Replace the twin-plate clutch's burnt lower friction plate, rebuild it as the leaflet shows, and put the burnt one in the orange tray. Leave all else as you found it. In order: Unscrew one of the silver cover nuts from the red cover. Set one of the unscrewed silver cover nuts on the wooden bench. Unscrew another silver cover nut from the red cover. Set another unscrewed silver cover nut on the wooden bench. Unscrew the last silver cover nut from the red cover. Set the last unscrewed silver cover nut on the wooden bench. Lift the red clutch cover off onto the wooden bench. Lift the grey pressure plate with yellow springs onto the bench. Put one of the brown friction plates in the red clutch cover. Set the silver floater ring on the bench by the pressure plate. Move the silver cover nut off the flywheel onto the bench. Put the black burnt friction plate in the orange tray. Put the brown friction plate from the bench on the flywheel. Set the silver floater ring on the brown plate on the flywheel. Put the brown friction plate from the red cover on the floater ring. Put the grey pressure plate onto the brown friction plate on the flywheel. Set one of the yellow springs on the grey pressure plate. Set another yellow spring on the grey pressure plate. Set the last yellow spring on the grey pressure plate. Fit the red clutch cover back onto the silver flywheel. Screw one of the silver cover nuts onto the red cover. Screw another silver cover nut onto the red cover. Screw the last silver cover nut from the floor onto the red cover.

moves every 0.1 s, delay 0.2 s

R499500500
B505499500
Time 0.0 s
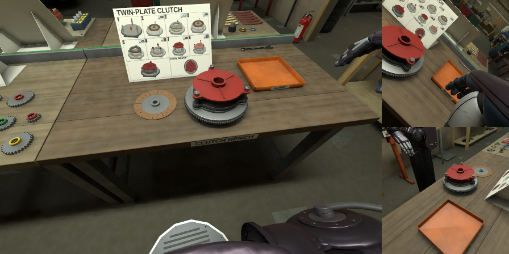C551 R587546324499600500478500598081t513490603i518589604m503589605r489590602l476588586e582490238 E487552

B517497500
B533494500
B546492500
B552491500
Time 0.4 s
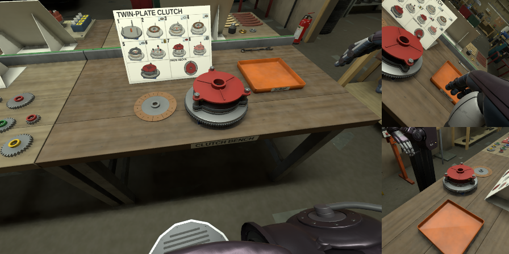C551 R587546324499600500478500598081t513490603i518589604m503589605r489590602l476588586e582490238 E487552

B548492500
B538493501
B523496501
hold
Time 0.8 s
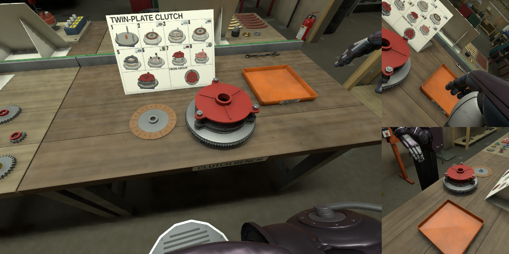C551 R587547324499600499478501598081t513490603i518589604m503589605r489590602l476588586e583489234 E487552

hold
hold
hold
hold
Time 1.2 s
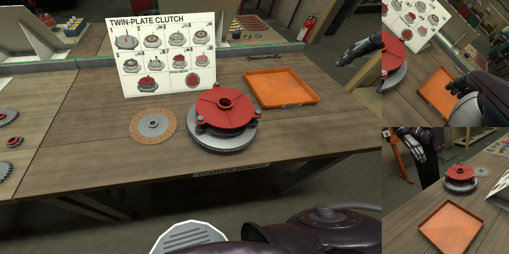C551 R587546324499600500478500598081t513490603i518589604m503589605r489590602l476588586e582490238 E487552

hold
hold
hold
R499498500
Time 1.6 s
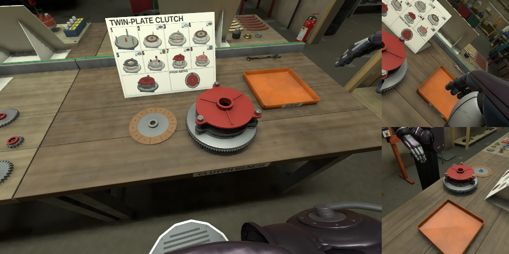C551 R587546324499600500478500598081t513490603i518589604m503589605r489590602l476588586e582490237 E487552

R499494500e501495500
R499487500e501487500
R498480500e501480501
R498474500e500478501
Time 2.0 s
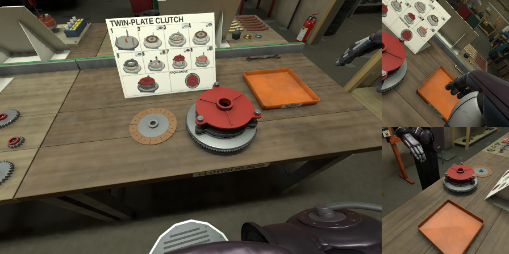C551 R587546324499600500478500598081t513490603i518589604m503589605r489590602l476588586e582490237 E487552

R499472500e500478500
R499476500e501479500
R499477501e501478501
R499478501e501478501
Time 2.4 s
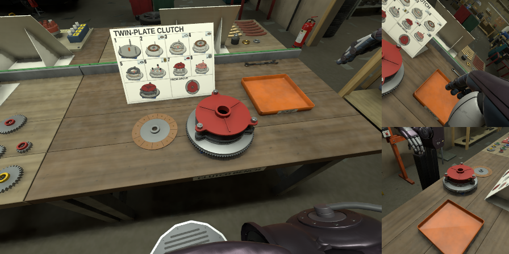C551 R587544324499600500478500598081t513490603i518589604m503589605r489590602l476588586e582490237 E487552

R499477500e501478501
R498477500e501478500
R498478500e501478500
R499478500e501479501
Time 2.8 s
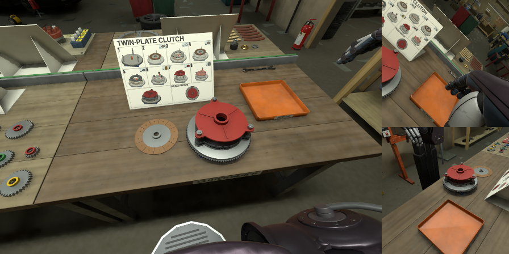C551 R587544324499600500478500598081t513490603i518589604m503589605r489590602l476588586e582489237 E487552

R499479500e501480501
R499482500e502481501
R498490500e503485501
hold
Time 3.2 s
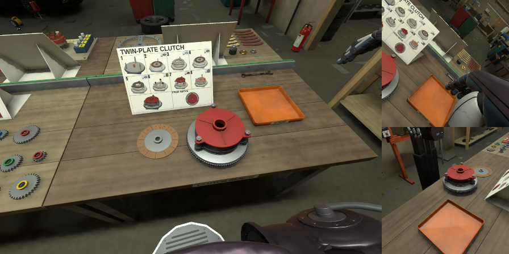C551 R587545324499600500478500598081t513490603i518589604m503589605r489590602l476588586e582490237 E487552

hold
R499499501
hold
hold
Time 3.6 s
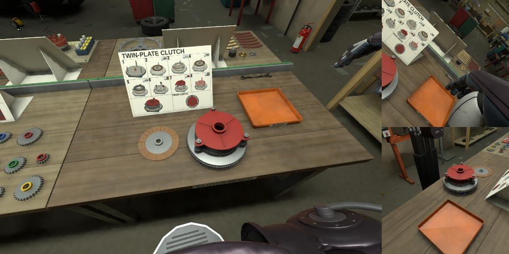C551 R587547324499600500478500598081t513490603i518589604m503589605r489590602l476588586e582490238 E487552

hold
R498500501501500501500
R498502503503499504500
R497505507507497508500e513512499
R496508512511496512500e519518499
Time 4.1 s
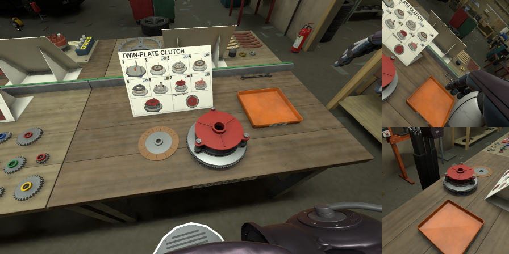C551 R587547324497600501478498598081t513490603i518589604m503589605r489590602l476588586e584491237 E487552

R494510516515497515500e526527499
R493512521518498518500e532536500
R492514526520499519500e533543504
R491518531521502520500e534551509
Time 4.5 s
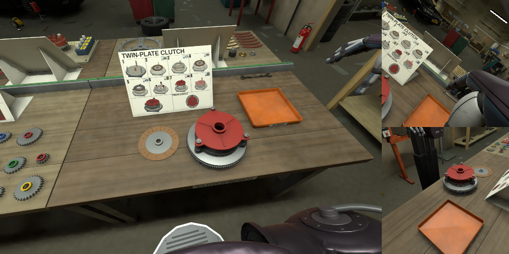C551 R585550330480596517476478595081t513490603i518589604m503590605r489590602l476588586e590497237 E487552

R488523535519505520500e532557515
R483529538515507519500e528560523
R474536540509507517500e521561532
R463542540502506513500e513560541
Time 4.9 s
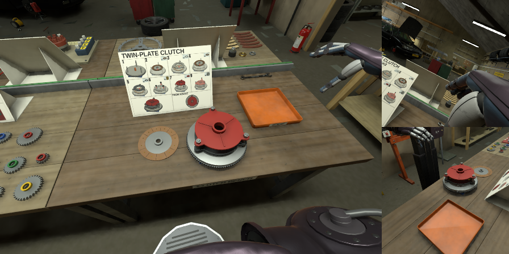C551 R580557344456579543490448585081t513490603i518589604m503590605r489590602l476588586e603517240 E487552

R452547539496504507500e505557549
R447546536491501498500e497547552
R445541531488498490500e489537554
R446534522486493483500
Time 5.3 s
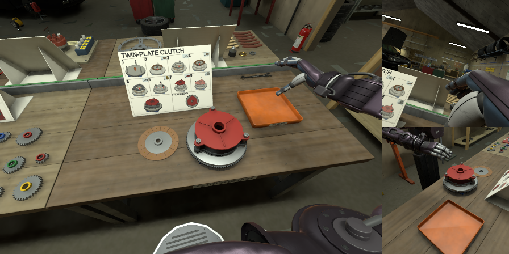C551 R562577362449572546504448585081t513490603i518589604m503590605r489590602l476588586e609545262 E487552

R447525513486489479500e481518550
R448519503486484477500
R453510496488481477500e478492542
R459507490489479478500
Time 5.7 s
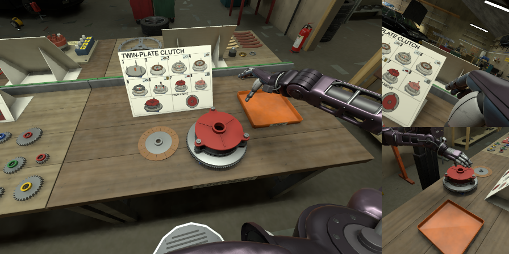C551 R541590368465591523479468593081t513490603i518589604m503590605r489590602l476588586e601554282 E487552

R467500489492480479500
R475498488493483482500
R483496489495486486500
R489496491496489490500
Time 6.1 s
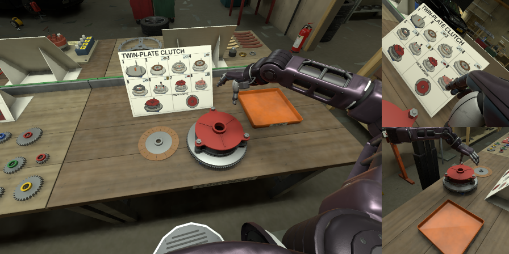C551 R528592363490599504448492585081t513490603i518589604m503590605r489590602l476588586e593551295 E487552

R494497494498494494500
hold
hold
R499500499500500500500
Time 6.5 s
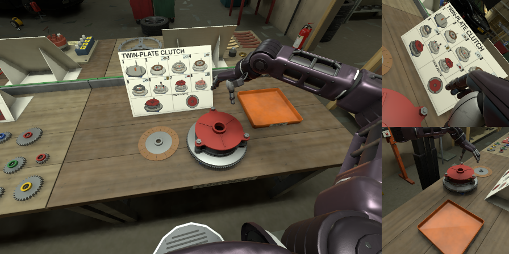C551 R526591361500600499439500580081t513490603i518589604m503590605r489590602l476588586e591549298 E487552

hold
hold
R498499499
R498499498
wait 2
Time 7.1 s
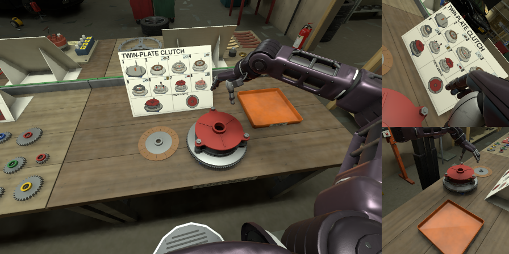C551 R525591361500600499439500579081t513490603i518589604m503590605r489590602l476588586e590549299 E487552

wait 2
Ri501500500r500491501l500498501
Rm501500500r500464495l502480506
Ri502500500m502500500r502447473l505455497
Rr502457456l506449473
Rr502481461l503469461
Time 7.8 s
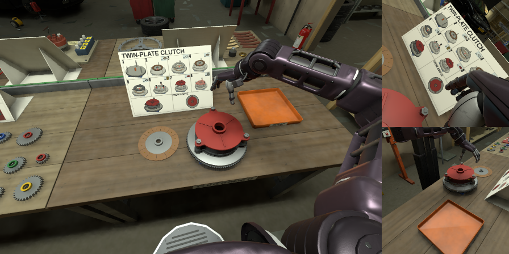C551 R526591361500600499439500580081t513490603i519589604m504590605r489564601l478575591e590549299 E487552

Rl502490471
Rl500500487
Rt500501500i500499500m500499500r500500498
R498502501500504500500t500512501i500485501m500488500l500501497
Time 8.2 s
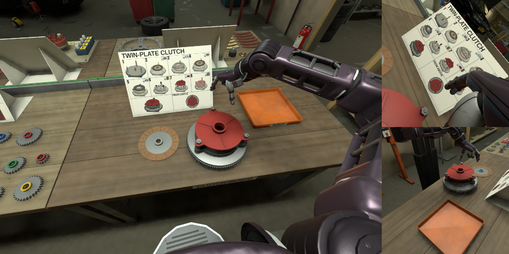C551 R526591361500600499439500580081t513489603i520589604m505590605r491533557l482532554e590549299 E487552

R497507503500511500500t500512501
R496510505500516500500t500514501i500488500m500488500
R496511505500518500500t500513500i500489500m500488500
R496511504500518500500t500513500i500488500m500488500
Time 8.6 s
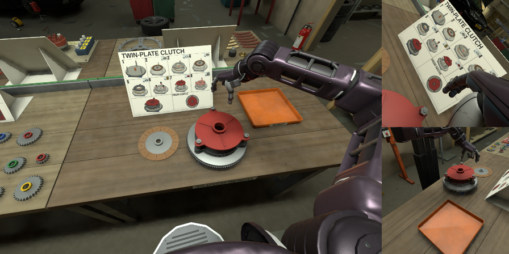C551 R525592362499600499445500584067t513499604i520577605m505580605r491533556l482533550e590550299 E487552

R496511504501518500500t500511500i500493500m500488500
R496511505501518500500t500504500i500495500m500495500
R496512505500518500500t500503500m500496500
R496512505500518500500t500504499i500497499m500497499
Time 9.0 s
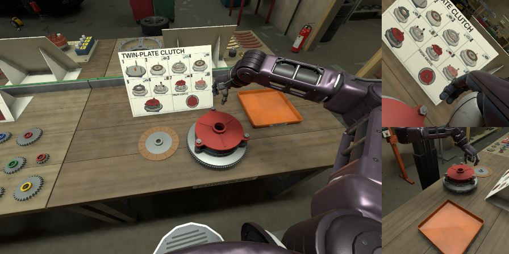C551 R524597364499600499468500595039t513514605i520564605m505566605r491533556l482533550e587552302 E487552

R496511505500518499500t501515497i499492499m500492498r500500498l501500498
R497511505500518499500t500505499i500497499m500497499r500500499l501500500
R497511504500518500500t500497501i500502501m500502501e486501510
R496512504500518500500r500500501e485496511
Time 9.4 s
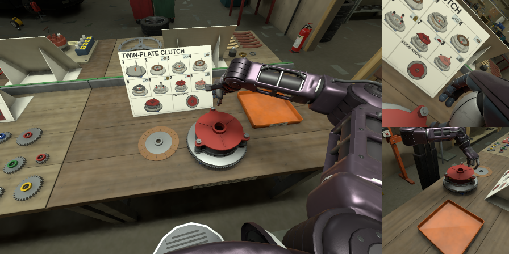C551 R523602367499600500497500600022t513523603i519558605m505558604r491533555l482533549e581555307 E487552

R496511505501518500500e483494512
R496511505500518499500e482495512
R497510505500518499500e482495511
R497508503500513500500e486496508
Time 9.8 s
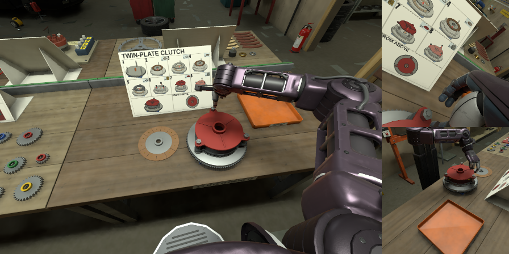C551 R522607369499600500522500598031t513518605i520561606m505562605r492533556l482533550e574553312 E487552

R498503501501506500500
hold
hold
hold
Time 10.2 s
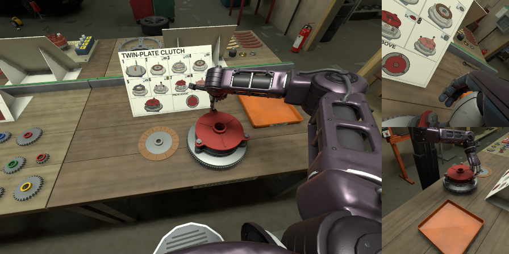C551 R521610370499600500537500593032t513518605i520561606m505562605r492533556l482533550e570552314 E487552

hold
hold
hold
R500498499
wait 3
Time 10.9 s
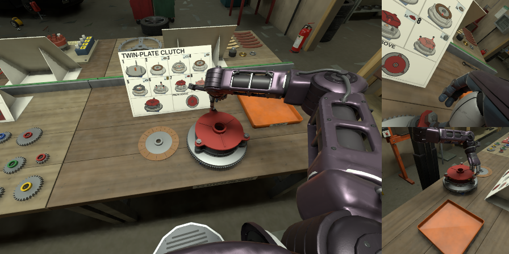C551 R521610370499600500537500593032t513518605i520561606m505562605r492533556l482533550e570552314 E487552

R499503498
R499507498e498499501
R499510497e498499501
R499509498e498499501
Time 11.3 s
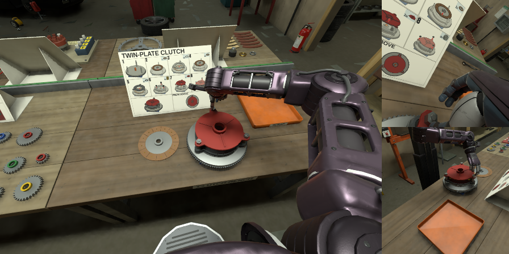C551 R521611370499600500537500593032t513518605i520561606m505562605r492533556l482533550e570552314 E487552

R499511498e498501501
R500510498e498500501
R500507498e499498501
Re500499500
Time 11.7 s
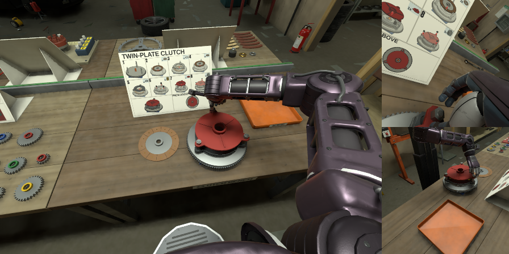C551 R521617370499600500537500593032t513518605i520561606m505562605r492533556l482533550e569553314 E487552

hold
hold
hold
Rt500506500i500494500m500495500
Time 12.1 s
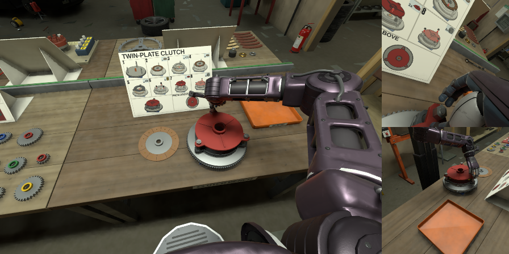C551 R521617370499600500537500593032t513517605i520561606m505562605r492533556l482533550e569552315 E487552

hold
Rt500506500i500493500m500495500
Rt500505500i500493500m500495500
Rt500505500i500494500m500495500
Rt500505500i500493500m500495500
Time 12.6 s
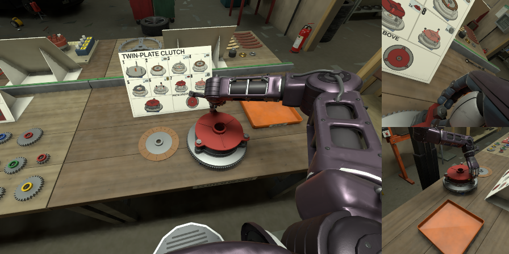C551 R521617370499600500537500593021t513522605i520555606m505557605r492533556l482533550e569552315 E487552

Rt500505500i500492500m500495500
Rt500506499i500492499m500494499
Rt500506500i500494499m500494500
Rm500499500
